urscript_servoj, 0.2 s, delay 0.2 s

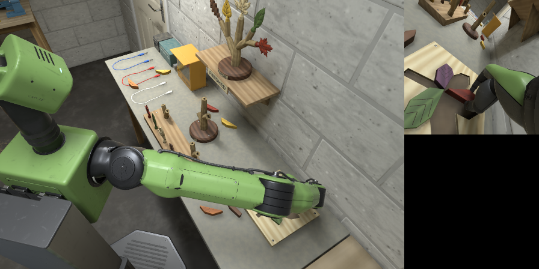R joints -54 88 61 43 55, 308 -628 40, 10 -13 -99, 82 57 1, 14, tips 15 26 124, 15 64 125, 7 45 63, -10 43 56. Torso joints 763. Base. Camera -231 -404 986, 63 13 -77, 20 -98 0
servoj([-0.9460, 1.5410, 1.0593, 0.7498, 0.9603])
rq_move(219)
set_thumb([0.015, 0.026, 0.124])
set_index([0.015, 0.064, 0.125])
set_middle([0.007, 0.045, 0.063])
set_ring([-0.010, 0.043, 0.056])
set_torso([0.763])
set_base([0.000, 0.000, 0.0000])

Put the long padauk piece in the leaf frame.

servoj([-0.9455, 1.5398, 1.0611, 0.7493, 0.9598])
rq_move(200)
set_thumb([0.014, 0.021, 0.125])
set_index([0.015, 0.070, 0.125])
set_ring([-0.010, 0.044, 0.056])
set_base([0.000, 0.000, 0.0001])
